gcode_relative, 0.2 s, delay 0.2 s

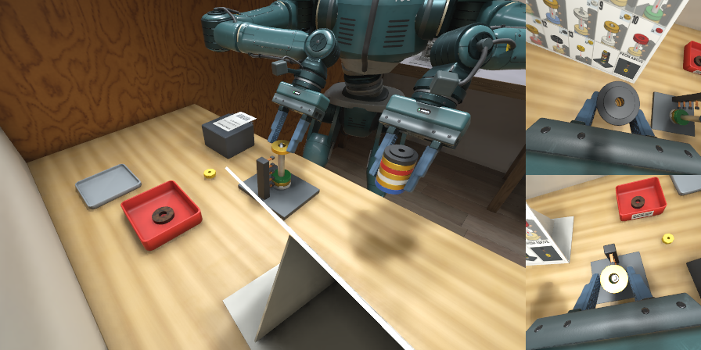R 511 -97 138, 53 -20 -82, -34 -94 0, 47. L 586 129 168, 54 -20 -82, -35 -94 0, 48. Base. Camera 981 94 443, -70 -36 -62, -44 90 -3

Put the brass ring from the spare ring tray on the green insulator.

T1 G91 G1 X-0.4 Y0.5 Z-1.2 A0.0 B0.0 C0.0 S37.4
T2 G91 G1 X0.0 Y0.0 Z0.0 A0.0 B0.0 C0.0 S37.8
